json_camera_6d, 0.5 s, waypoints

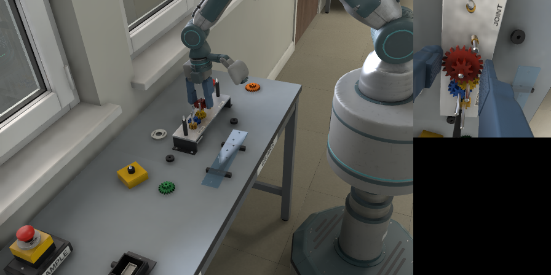R 5 -114 1392, 16 81 57, 84 19 -51, 52. Base. Camera 858, -8 -79 -61
{"arm": {"position": [0.005, -0.114, 1.392], "rotation": [0.521, -0.556, 0.647, 0.839, 0.194, -0.509], "gripper": 0.052}, "base": [0.000, 0.000, 0.000]}

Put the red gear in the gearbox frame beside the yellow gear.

{"arm": {"position": [0.007, -0.104, 1.400], "rotation": [0.522, -0.557, 0.646, 0.838, 0.192, -0.511], "gripper": 0.045}, "base": [0.000, 0.000, 0.000]}
